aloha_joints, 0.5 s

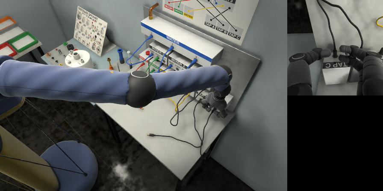R joints 78 45 -108 41 -57 18 1, 929 -691 925, 15 9 -98, -3 100 8, 20, tips 0 -22 159, 15 21 160, -15 21 160. Torso joints 929. Base. Camera 254 -969 1961, 35 49 -80, 76 -64 -6
[1.370, 0.789, -1.879, 0.710, -0.997, 0.318, 0.011, 0.13, 0.000, -0.022, 0.159, 0.015, 0.021, 0.160, -0.015, 0.021, 0.160, 0.929, 0.000, 0.000, 0.000]

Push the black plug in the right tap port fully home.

[1.332, 0.732, -1.886, 0.608, -0.973, 0.353, -0.010, 0.13, 0.000, -0.022, 0.159, 0.015, 0.022, 0.160, -0.015, 0.021, 0.160, 0.929, 0.000, 0.000, 0.000]
